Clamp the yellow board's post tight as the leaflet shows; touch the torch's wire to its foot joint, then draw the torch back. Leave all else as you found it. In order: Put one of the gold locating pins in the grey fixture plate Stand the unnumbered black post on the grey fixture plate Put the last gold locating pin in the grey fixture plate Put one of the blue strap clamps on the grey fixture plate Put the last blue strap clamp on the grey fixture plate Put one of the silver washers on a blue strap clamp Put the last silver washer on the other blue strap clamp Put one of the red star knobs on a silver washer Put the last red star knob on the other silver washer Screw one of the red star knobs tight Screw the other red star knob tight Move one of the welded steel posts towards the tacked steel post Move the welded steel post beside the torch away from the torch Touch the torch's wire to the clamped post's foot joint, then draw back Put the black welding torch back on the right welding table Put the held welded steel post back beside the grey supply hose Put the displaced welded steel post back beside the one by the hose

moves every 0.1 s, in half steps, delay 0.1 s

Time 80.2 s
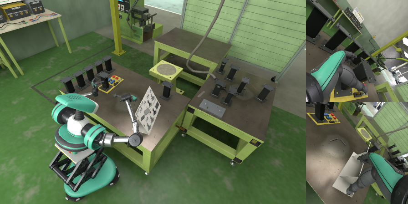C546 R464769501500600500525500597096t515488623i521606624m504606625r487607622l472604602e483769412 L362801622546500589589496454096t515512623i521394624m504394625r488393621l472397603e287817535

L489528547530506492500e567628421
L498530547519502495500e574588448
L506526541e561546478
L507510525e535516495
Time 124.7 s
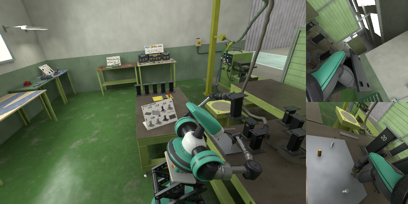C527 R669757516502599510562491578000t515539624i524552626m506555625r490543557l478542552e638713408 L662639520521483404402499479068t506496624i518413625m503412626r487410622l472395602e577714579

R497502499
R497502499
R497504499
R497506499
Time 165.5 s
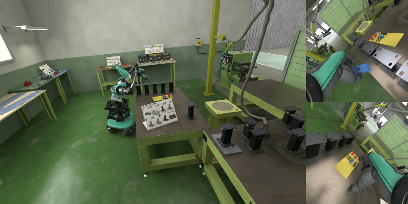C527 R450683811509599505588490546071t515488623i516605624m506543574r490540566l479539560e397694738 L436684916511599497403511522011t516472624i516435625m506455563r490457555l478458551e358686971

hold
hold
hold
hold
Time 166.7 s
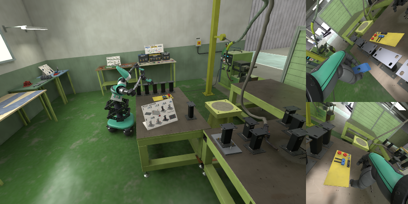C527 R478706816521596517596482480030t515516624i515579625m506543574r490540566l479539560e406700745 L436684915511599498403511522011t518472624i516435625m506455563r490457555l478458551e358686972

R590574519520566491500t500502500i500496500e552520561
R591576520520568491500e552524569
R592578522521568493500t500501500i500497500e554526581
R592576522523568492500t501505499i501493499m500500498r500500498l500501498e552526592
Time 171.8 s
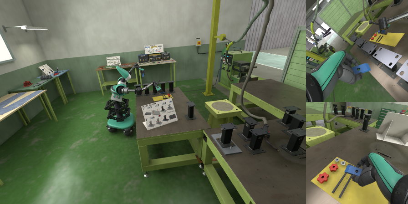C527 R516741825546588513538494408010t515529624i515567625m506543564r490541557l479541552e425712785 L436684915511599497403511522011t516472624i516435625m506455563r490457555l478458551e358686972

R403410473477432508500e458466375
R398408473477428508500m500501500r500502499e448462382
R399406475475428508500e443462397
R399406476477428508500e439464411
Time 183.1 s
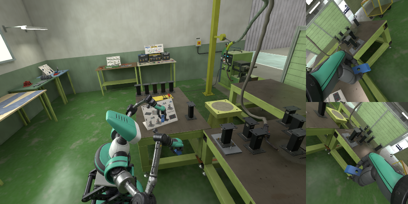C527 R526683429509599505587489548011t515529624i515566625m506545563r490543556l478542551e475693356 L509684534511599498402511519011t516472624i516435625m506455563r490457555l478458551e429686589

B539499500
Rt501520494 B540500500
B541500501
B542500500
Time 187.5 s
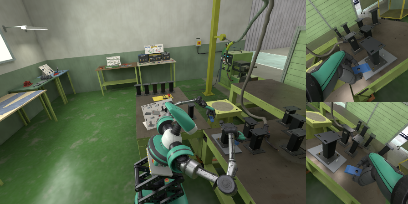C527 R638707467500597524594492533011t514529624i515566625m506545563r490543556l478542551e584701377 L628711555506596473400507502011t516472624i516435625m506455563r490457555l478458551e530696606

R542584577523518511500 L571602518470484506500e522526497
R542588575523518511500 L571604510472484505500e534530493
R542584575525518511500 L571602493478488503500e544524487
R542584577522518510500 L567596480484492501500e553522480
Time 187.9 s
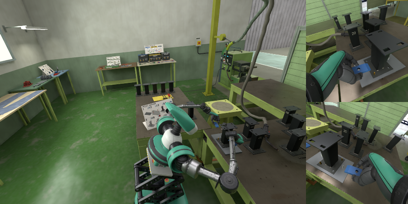C527 R647724484495592539598497520011t514529624i515566625m506545563r490543556l478542551e591707384 L642732557505589455400501491011t516472624i516435625m506455563r490457555l478458551e535701606

R543584579517514507500 L558588466e554520478
R542582577512510504500 L544574462
R535580568 L526562470
R532568557 L514544485
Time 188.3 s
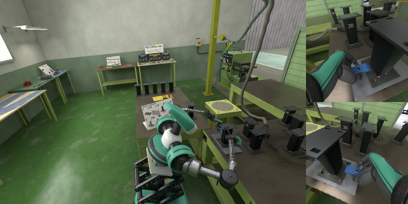C527 R655741499493587549599501512011t514529624i515566625m506545563r490543556l478542551e596715395 L653749551505587450401500489011t516472624i516435625m506455563r490457555l478458551e545705602

R518556536 L503524495
R507546515
R501526502
hold
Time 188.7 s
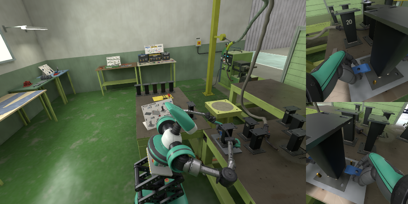C527 R658753506494587549599501512011t514529624i515566625m506545563r490543556l478542551e598721403 L654754550506587450401500489011t516472624i516435625m506455563r490457555l478458551e547707601

R500498500
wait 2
R499498498 L497498499
R502500499495500497500 L497502499
R502502499492500496500 L496504501
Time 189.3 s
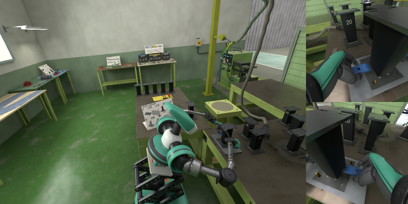C527 R658753506494587549599500511011t514529624i515566625m506545563r490543556l478542551e598722403 L654754550506587450401500489011t516472624i516435625m506455563r490457555l478458551e547707601

R503504501491500497500t504521493 L498504501
R502506499493500498500 L498502501
R500504500
R497504499 L498502501
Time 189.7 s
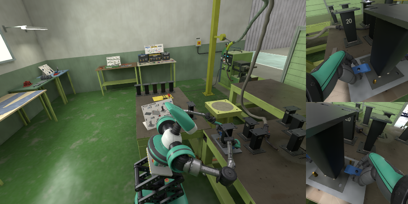C527 R659755506496590544599499512011t515529624i515566625m506545563r490543556l478542551e599721404 L654755550506587450401500489011t516472624i516435625m506455563r490457555l478458551e547708601

R497502499 L497504499
R497504499 L498506501
R498506501 L498506501
R498508501 L498506501
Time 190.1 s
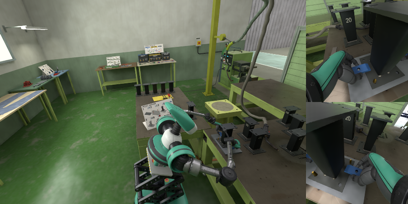C527 R659756506496590544599499512011t516529624i515566625m506545563r490543556l478542551e599722404 L654757550506587450401500489011t516472624i516435625m506455563r490457555l478458551e547708601

R497512499t501520493 L497508499
R499512498 L497508499
R500506500 L498508501
R500504500 L498506501
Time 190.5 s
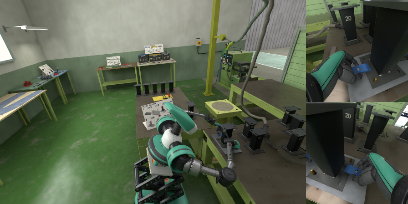C527 R659758506496590544599499512012t516529624i515566625m506545563r490543556l478542551e599723404 L653759550506587450401500489011t516471624i516434625m506455563r490457555l478458551e547709601

R500506500e502496499 L498508501
R500506500 L500508500
R501506497 L500508500
R499508498 L500504500
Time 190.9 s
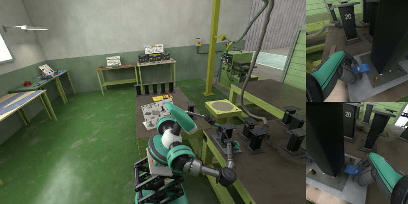C527 R659760506496590544599499512012t516529624i515566625m506545563r490543556l478542551e599723404 L654761550506587450401500489011t516471624i516434625m506455563r490457555l478458551e547710601

R499508498
R500506500t500521493
hold
hold
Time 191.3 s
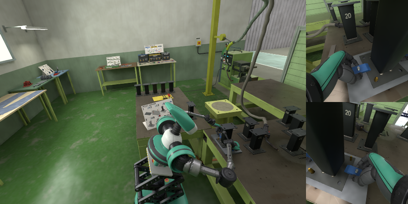C527 R659761506496590544599499512012t515529624i515566625m506545563r490543556l478542551e598723404 L654761550506587450401500489011t516471624i516434625m506455563r490457555l478458551e547710601

hold
R500500500t501516495i503485495 L500500500t501484495i501516495
Rt500506499i501495499 Lt500495499i500506499
Rt500499500i500501500 Lt500501500i500499500
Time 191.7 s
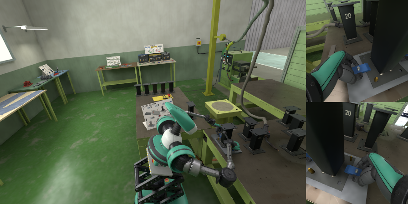C527 R659761506496590544599499512012t515528624i516566625m506545563r490543556l478542551e598723404 L654761550506587450401500489012t516472624i515434625m506455563r490457555l478458551e547710601

Rt500499500 Lt500501500i501499500
Rt500499500i500502500 Lt500501500i501498500
Rt500498500i500502500 Lt501502500i501498500
Rt500493500i500506500m500499502r500499501l500499501 Lt500506500i500494500m500500502r500501501l500501501
Rt500492500m500499505r500499502l500500503 Lt500507500m500501506r500501502
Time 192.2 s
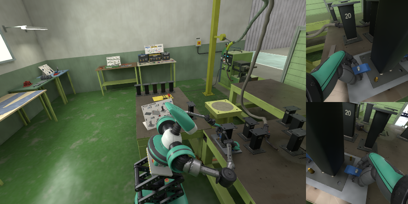C527 R659761506496590544599499512017t515525624i515569625m506545563r490543556l478542551e599723404 L654761550506587450401500489016t516475624i516431625m506455563r490457556l478458551e547710601

Rt500495500m500498507r500498506l501498505 Lt499505500i499496500m500500506r500502506l501502505
Rm500499507r500499504l500499503 Lm500500506r500501504l501501504
R499494498i500501501m500500506r500499506l501498505 L498494501i499499500m500500505r500501507l501501506
R499476498r500499505 L497478499m500501504r500501505
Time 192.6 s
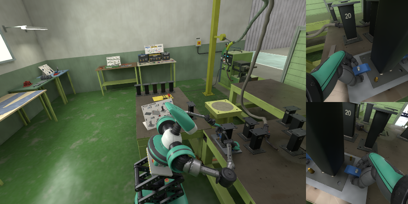C527 R659762506496590544599499512024t515519624i515574625m506543571r490541561l478540556e598723404 L654761550506587450401500489024t516481624i516426625m506456570r490459561l478460555e547710601

R497450492m500500502 L496456501m500501503r500501504l501501504e495480504
R484424476m500500501l500500501 L485434511
R465410457r500500501l500500501 L468422525m500500501r500500501
R446402440e479458435 L447414538
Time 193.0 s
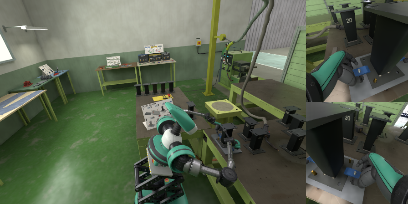C527 R657751503496590544599499511025t515519624i515575626m506543574r490540565l479539559e598719399 L652752552506587450401500488024t515481624i515426625m506457574r490460565l479461560e543706603

R434404429498498501500e469454426 L430412544
R434402421492494496500 L425410535506504500500
R439402419485486492500 L427404520512506498500
R451398417480482490500 L432398497520512498500
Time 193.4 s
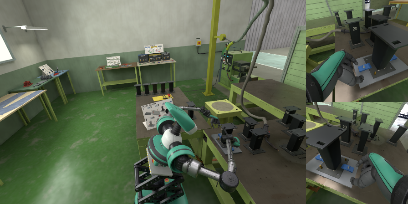C527 R645732488498591542599496514025t515519624i515575626m506543574r490540566l479539560e591710385 L639734559506588453401502489024t515481624i515426625m506457574r490460566l479461560e530703607

R460396416476480491500 L436392483528516495500
R465394415475478489500 L440388471532518494500
R465396413475478489500e465456463 L439388470534518493500e501462496
R464394411475478487500e463456466 L439388470534518493500
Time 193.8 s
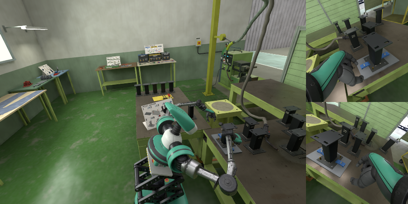C527 R638714473500596529596492526025t515519624i515575626m506543574r490540566l479539560e586704379 L627716557507594466400506498024t515481624i515426625m506457574r490460566l479461560e527699608

R462392411475478487500 L439388470534518493500
R462400418477480489500 L447398473530516494500
R465412427480482490500 L455412477526514496500
R472432440483486493500 L464432480522512497500
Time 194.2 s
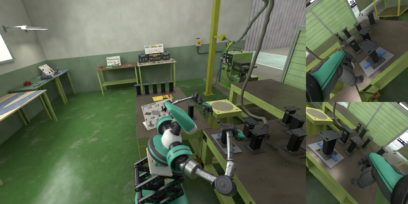C527 R630692454506599512590489542025t515519624i515575626m506543574r490540566l479539560e578695372 L615693552509599489401511512024t515481624i515426625m506457574r490460566l479461560e529690605

R481450456488488496500 L473448484516508499500
R490472476493494498500 L486472490508504499500
R497488491 L495488497
hold
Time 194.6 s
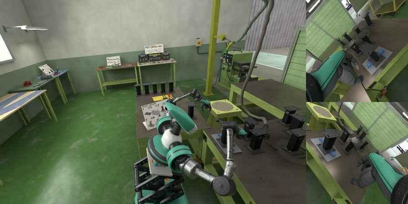C527 R627683446509599506587489549025t515519624i515575626m506543574r490540566l479539560e577694372 L610684550511599498402511518024t515481624i515426625m506457574r490460566l479461560e531687604

hold
hold
Lt500501500i500498500
Lt499507501i499491501
Lt499518501i499480501
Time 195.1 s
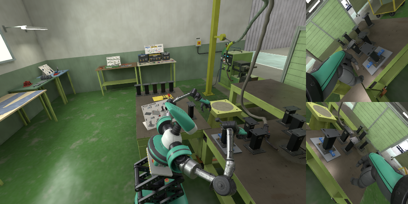C527 R627683446509599505587490549025t515519624i515575626m506543574r490540566l479539560e577693372 L610684550510599498402511518025t515481625i515424625m506457574r490460566l479461560e531687604

Lt500526499i500475499
Lt500524498i501479497
hold
hold
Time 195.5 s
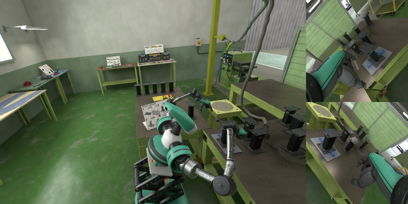C527 R627683446509599505587490549025t515519624i515575626m506543574r490540566l479539560e577693372 L610684550510599498402511518062t515506625i515399625m506457574r490460566l479461560e531687604

hold
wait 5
Rt499495501i499506501
Rt499485502i499517501
Rt500475500i500524499
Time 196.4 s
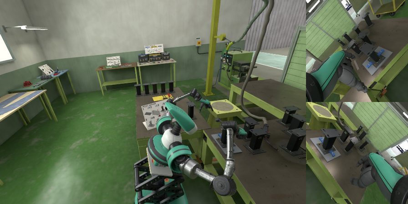C527 R627683446509599505587490549029t515517625i515578626m506543574r490540566l479539560e577693372 L610684550510599498402511518071t515512623i515395624m506457574r490460566l479461560e531687604

Rt501475498i501524497
Rt501483497
hold
hold
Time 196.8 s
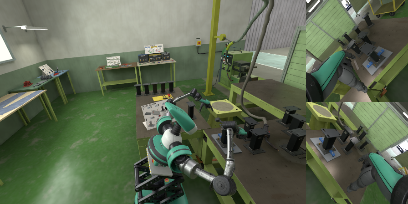C527 R627683446509599505587490549068t515491624i515604624m506543574r490540566l479539560e577693372 L610684550510599498402511518071t515512623i515395624m506457574r490460566l479461560e531687604

hold
hold
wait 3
Re487486494 Le500500500
Re475476487
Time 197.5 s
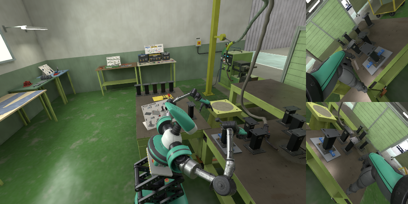C527 R627683446509599505587490549072t515488623i515606624m506543574r490540566l479539560e577693371 L610684550510599498402511518071t515512623i515395624m506457574r490460566l479461560e531687604

Re470470487 Le496494499
Re473474488
Re476474491
Re474474492
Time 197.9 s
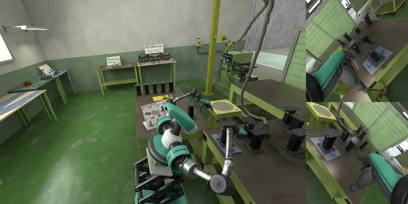C527 R627683446509599505587490549072t515488623i515606624m506543574r490540566l479539560e572688370 L610684550510599498402511518071t515512623i515395624m506457574r490460566l479461560e531686604

Re472472492
Re477478495
hold
hold
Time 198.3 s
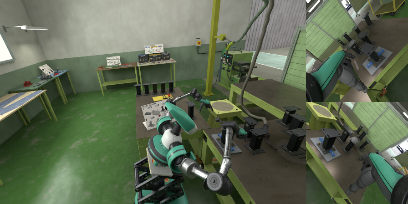C527 R627683446509599505587490549072t515488623i515606624m506543574r490540566l479539560e567683368 L610684550510599498402511518071t515512623i515395624m506457574r490460566l479461560e531686604

hold
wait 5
B496500500
B489500500
B480499499
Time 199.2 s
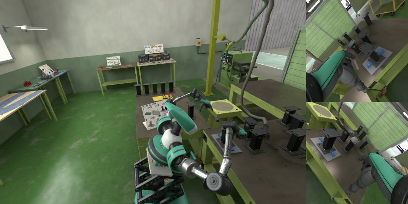C527 R627684446509599505587490549072t515488623i515606624m506543574r490540566l479539560e567683368 L610684550510599498402510518071t515512623i515395624m506457574r490460566l479461560e530686604

B472499499
B464498498
B457498498
B451498498
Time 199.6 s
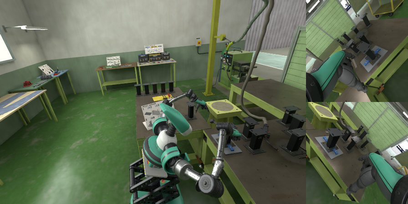C527 R612683442509599505587490548072t515488623i515606624m506543574r490540566l479539560e552683364 L596684546510599498402510518071t515512623i515395624m506457574r490460566l479461560e516686600

B445498498
B439497498
B434497498
B430497497
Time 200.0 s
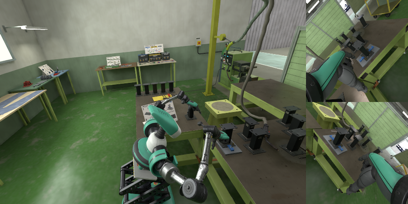C527 R589683436509599505587490548072t515488623i515606624m506543574r490540566l479539560e528683359 L573684541510599498402510519071t515512623i515395624m506457574r490460566l479461560e494686596

B426497497
B424497497
B423497497
B422497497
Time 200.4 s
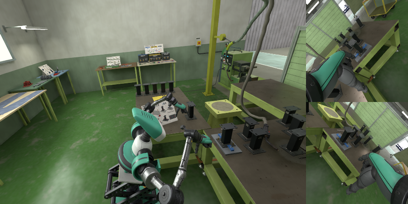C527 R558683430509599505588490547072t515488623i515606624m506543574r490540566l479539560e497683353 L544684534510599498403511520071t515512623i515395624m506457574r490460566l479461560e465686589

B422497497
B424497497
B426497497
B428497497
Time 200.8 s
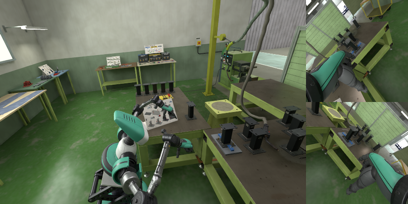C527 R528683423509599505588490546072t515488623i515606624m506543574r490540566l479539560e466683347 L514684527510599498403511521071t515512623i515395624m506457574r490460566l479461560e436686584

B432497497
B437497497
B443498498
B448498498
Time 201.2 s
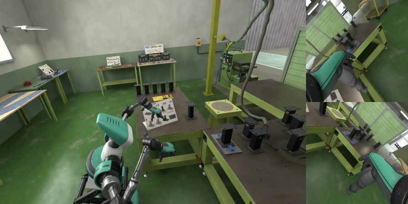C527 R502683417509599505588489545072t515488623i515606624m506543574r490540566l479539560e440683342 L489684522510599498403511521071t515512623i515395624m506457574r490460566l479461560e412686579

B455498498
B462498498
B470499499
B477499500
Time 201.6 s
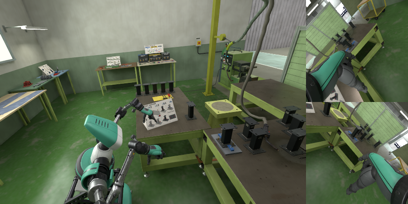C527 R486683414509599505589489545072t515488623i515606624m506543574r490540566l479539560e424683339 L474683518511599498403511522071t515512623i515395624m506457574r490460566l479461560e397686576

B486500500
B494500500
B499502500
B500506500
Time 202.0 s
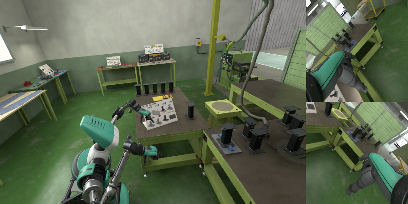C527 R483683414509599505589489545072t515488623i515606624m506543574r490540566l479539560e420683338 L470684518510599498403511522071t515512623i515395624m506457574r490460566l479461560e393686575

B500513500
B500518500
B500523500
B500528500
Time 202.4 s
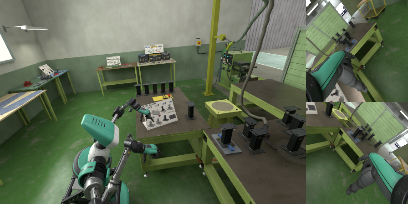C527 R482683419509599505589489545072t515488623i515606624m506543574r490540566l479539560e419683342 L469684523510599498403511522071t515512623i515395624m506457574r490460566l479461560e392686580

B500534500
B501538500
B500543501
B500547501
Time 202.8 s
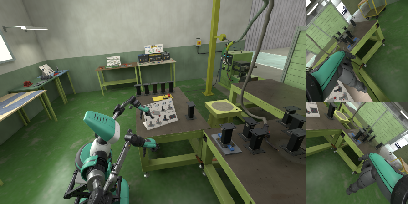C527 R480683435509599505589490545072t515488623i515606624m506543574r490540566l479539560e417683360 L468684539510599498403511522071t515512623i515395624m506457574r490460566l479461560e390686597

B500552500
B500556500
B500560501
B500563501
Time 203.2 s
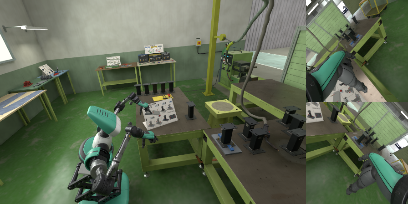C527 R478683457509599505589490545072t515488623i515606624m506543574r490540566l479539560e415683381 L465684561510599498403510522071t515512623i515395624m506457574r490460566l479461560e387686619

B500566501
B500569500
B500571501
B500574501
